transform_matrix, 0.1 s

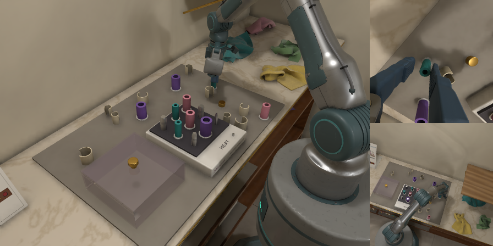R 443 -457 64, 0 0 -100, -17 99 0, 38. Camera 239 601 727, 23 -73 -65, -95 -31 1
matrix: -0.985 -0.172 0.001 0.443 -0.172 0.985 0.000 -0.457 -0.001 0.000 -1.000 0.064; gripper: 0.038

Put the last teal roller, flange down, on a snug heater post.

matrix: -0.985 -0.172 0.001 0.443 -0.172 0.985 0.002 -0.457 -0.001 0.002 -1.000 0.064; gripper: 0.000
